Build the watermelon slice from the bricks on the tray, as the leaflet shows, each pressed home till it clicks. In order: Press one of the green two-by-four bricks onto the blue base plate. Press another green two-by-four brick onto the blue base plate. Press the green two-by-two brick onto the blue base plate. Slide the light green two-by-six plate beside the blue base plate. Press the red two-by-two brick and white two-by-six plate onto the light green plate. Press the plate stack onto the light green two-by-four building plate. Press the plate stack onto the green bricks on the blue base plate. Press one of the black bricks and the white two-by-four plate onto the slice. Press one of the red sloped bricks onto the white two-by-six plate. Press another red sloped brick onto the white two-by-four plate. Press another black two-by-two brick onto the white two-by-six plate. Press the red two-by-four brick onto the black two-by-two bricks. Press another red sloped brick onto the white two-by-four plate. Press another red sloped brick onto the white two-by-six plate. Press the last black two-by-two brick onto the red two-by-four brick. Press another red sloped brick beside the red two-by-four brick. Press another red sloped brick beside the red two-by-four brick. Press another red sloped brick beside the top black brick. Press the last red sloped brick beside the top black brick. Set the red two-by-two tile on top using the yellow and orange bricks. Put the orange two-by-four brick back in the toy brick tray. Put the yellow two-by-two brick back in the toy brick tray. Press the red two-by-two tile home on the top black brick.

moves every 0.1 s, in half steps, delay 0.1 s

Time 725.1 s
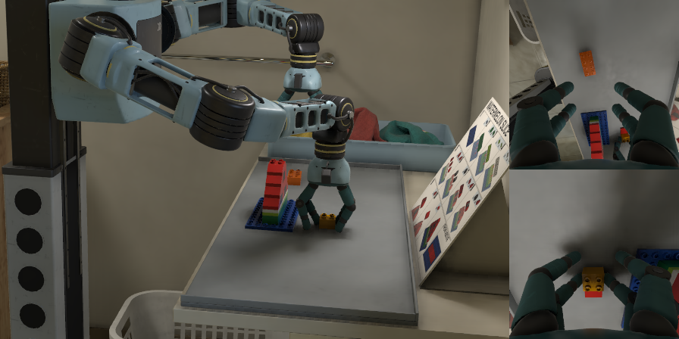C515 R537634653501600498401501514046t519475631i519537631m481519631r481478631e485572597 L525602733500600498595499470055t519535631i519464631m481465631r481536631e482542796

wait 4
R498498498
R497498496
hold
hold
hold
L496510503498498500500t500496501i500505501m500504500r500495500
L497522506496494501500t500492499i500512499m500512498r500488498
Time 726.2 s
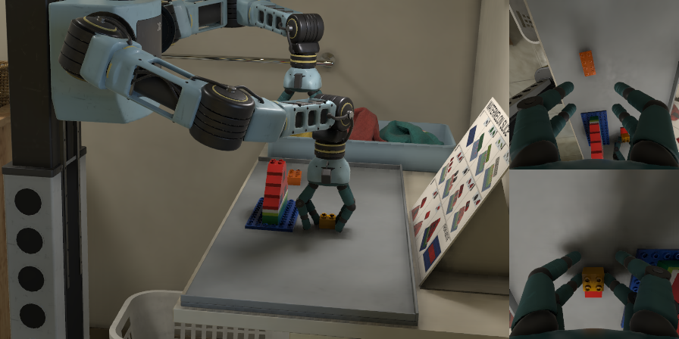C515 R537633653501600498401501514046t519475631i519537631m481519631r481478631e485571597 L525602733500600498595499470055t519535631i519464631m481465631r481536631e482542796

L494542515494490503500t500496500i500504500m500504500r500496500
L493556521492486503500t500490498i500515497m500515497r500485497
L493568525488482502500t500502501i500497501m500497501r500503501
L493572527488482502500
L492574527488480502500t500505501r500507501
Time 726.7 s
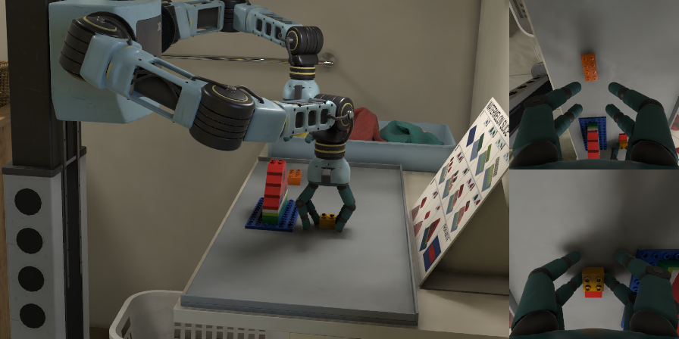C515 R537633653501600498401501514046t519475631i519537631m481519631r481478631e485571597 L525611736499600493597500477034t519526630i519476630m481476630r481524630e479545798

L492570527488482502500
L491558521490484501500
L492544517492488501500
L495526509
hold
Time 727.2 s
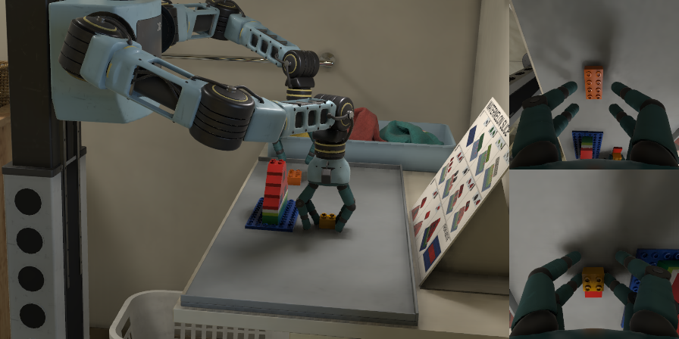C515 R537633653501600498401501514046t519475631i519537631m481519631r481478631e485571597 L523624741498599485599500490046t519531631i519469631m481469631r481531631e474550801

L498502500
hold
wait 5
L499498496
hold
hold
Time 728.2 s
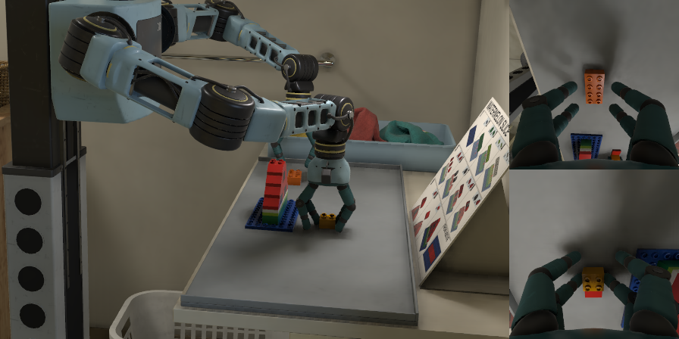C515 R537633653501600498401501514046t519475631i519537631m481519631r481478631e485571597 L523626741498599484600500491046t519531631i519469631m481469631r481531631e473550802

hold
L498506498
L496516501
L498530500
L498538500
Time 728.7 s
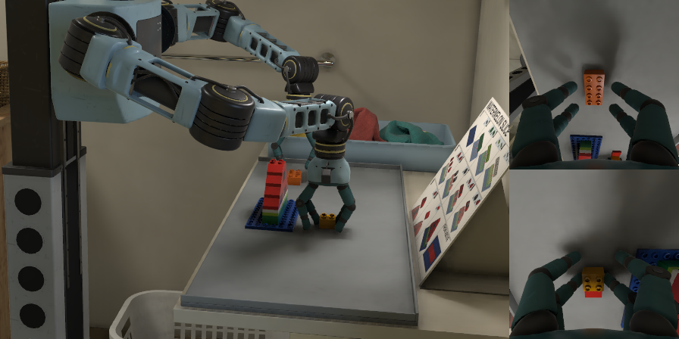C515 R537633653501600498401501514046t519475631i519537631m481519631r481478631e485571597 L523628741498599484600500491046t519531631i519469631m481469631r481531631e474550801

L498538500
L498530500
L496518501
hold
hold
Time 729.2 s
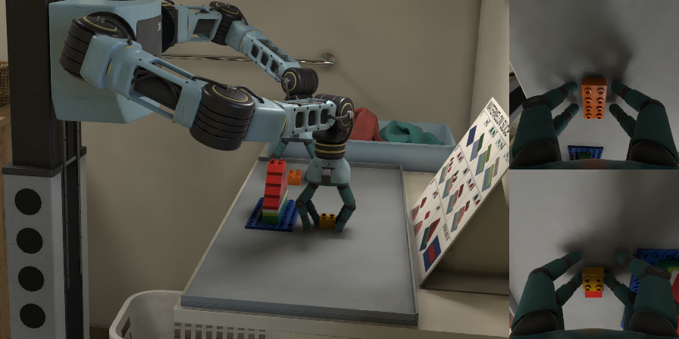C515 R537633653501600498401501514046t519475631i519537631m481519631r481478631e485571597 L523634741498599484600500491046t519531631i519469631m481469631r481531631e475552801

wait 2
Lt500495500i500505500m500505500r500495500
hold
Lm500505500
Lt500495500i500506500m500505500r500495500
Lt500495500m500505500r500495500
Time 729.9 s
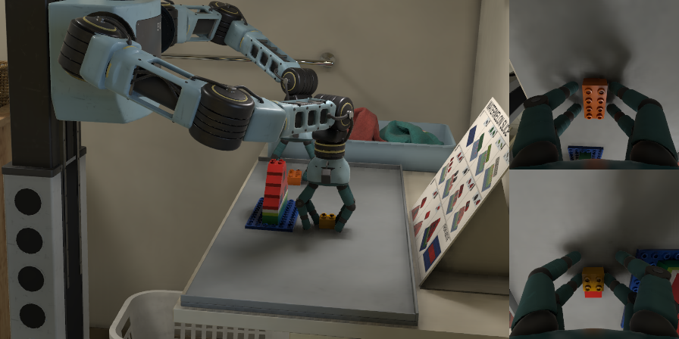C515 R537633653501600498401501514046t519475631i519537631m481519631r481478631e485572597 L523634741498599485600500491041t519527631i519471631m481473631r481527631e475552801

L500502498t500495500i500506500m500505500r500495500
Lt500495500m500505500r500495500
Lt500495500i500506499m500506500r500495500
Lt500495500i500507499m500501500r500500499
Lt500500499r500501500
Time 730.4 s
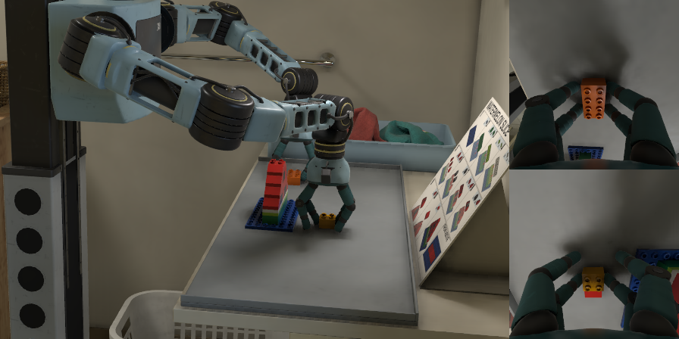C515 R537633653501600498401501514046t519475631i519537631m481519631r481478631e485571597 L523634741498599485600500491033t519522631i519473632m481477632r481522631e475552800

Lt500501500i500506500m500501499
Lt500494498i500509497m500512496r500489497
Lt500482493i500525490m500528488r500473489
Lt500471487i500538480m500540478r500460478
Lt500470485i500540477m500542474r500458474
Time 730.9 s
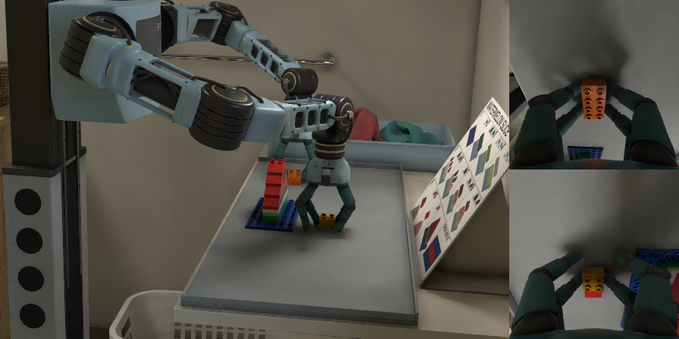C515 R537633653501600498401501514046t519475631i519537631m481519631r481478631e485572597 L523634741499599485600500491026t519520630i519478630m481479631r481521631e475552800

Lt500472486r500459475
Lm500542474
L499494496
L505482491t500473487
L515472476
L526472454500502498500e543486474
L537478432498504498500
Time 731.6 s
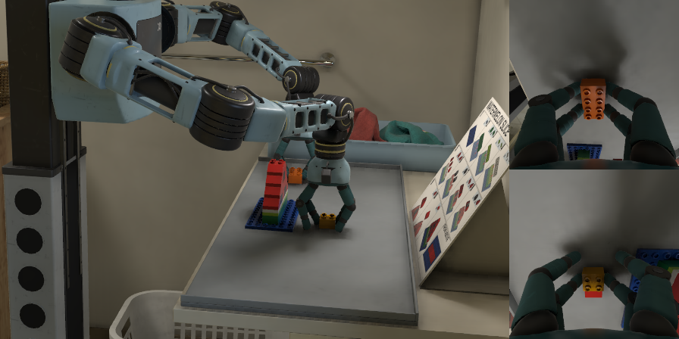C515 R537633653501600498401501514046t519475631i519537631m481519631r481478631e485572597 L525632740499599484600500491025t519519630i519478630m481479631r481520631e476552800

L546486421498506498500
L549490413
L549492411498506498500
L544494407
L536496406496504499500
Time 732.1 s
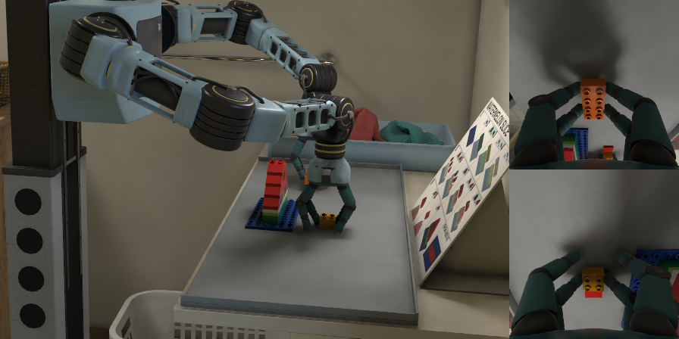C515 R537633653501600498401501514046t519475631i519537631m481519631r481478631e485572597 L534629725498599483599500488025t519519630i519478630m481479631r481520631e490550789

L527498402
L517502399498502498500
L509504398e548504419
L502508397
L501508397
